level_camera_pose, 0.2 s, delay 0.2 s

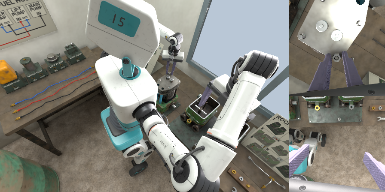R 270 500 264, 0 100 0, 49 0 -87, 128. L 182 746 744, 0 100 0, -99 0 17, 25. Base. Camera 1036, 0 81 58, 100 -1 0
R567625316500600500549500413128 L545687436500600500401500517025 B500500500

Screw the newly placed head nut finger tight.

L545687436500600500401500487000
